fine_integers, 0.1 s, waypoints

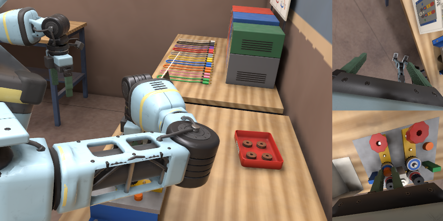R 471 5 120, 1 0 -100, -75 -66 0, 21. L 411 381 209, 0 0 -100, 0 -100 0, 110. Base. Camera 30 -635 654, 58 68 -45, 78 -62 6
47137,495,12011,28644,-12873,104,2098,41138,38093,20855,31410,14,10,11000,0,0,0

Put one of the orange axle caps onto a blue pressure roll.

47148,498,11264,28720,-12895,-47,0,41174,38172,20839,31410,1,-3,11000,-30,-36,3
